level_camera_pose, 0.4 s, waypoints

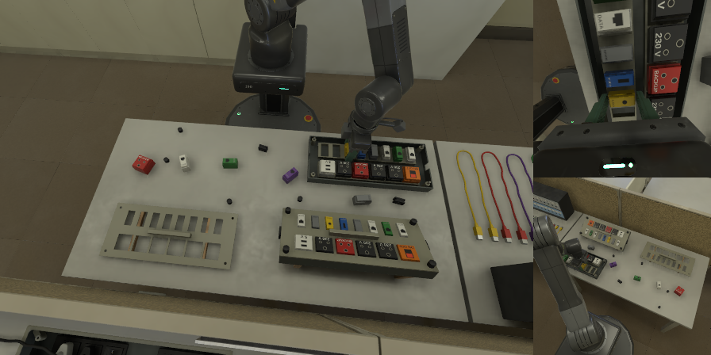R 241 679 404, -1 100 0, -10 0 -99, 51. Base. Camera 1430, -2 91 42, 100 2 0
R560670351499600500490500401051 B500500500

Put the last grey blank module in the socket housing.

R560667351500600500490500401051
